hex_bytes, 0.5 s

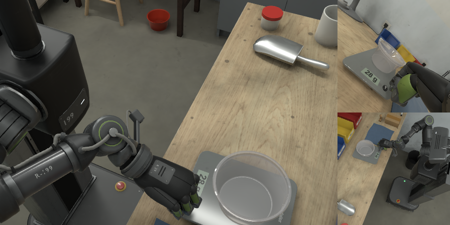R 32 643 289, 25 96 -12, 87 -28 -40, 0, tips 23 45 78, 21 52 110, 6 50 70, -12 46 64, -27 44 58. Camera 696, -1 79 62, 100 1 0

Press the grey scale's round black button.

7F77EB891800800800FFF800800800800800800800800800800800800800800800
